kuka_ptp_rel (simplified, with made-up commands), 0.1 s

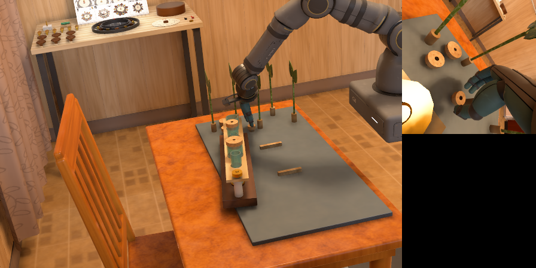R joints 6 55 -11 89 142 -45 -76, 470 -209 50, -17 6 -98, -1 -100 -6, 35, tips 13 16 104, 18 63 105, 3 64 105. Torso joints 573. Base. Camera 752 1483 845, -6 -90 -43, -99 12 -11

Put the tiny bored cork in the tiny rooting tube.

PTP_REL {A1 0.04, A2 0.70, A3 0.05, A4 -0.38, A5 -0.12, A6 0.23, A7 0.31}
GRIP(35.5)
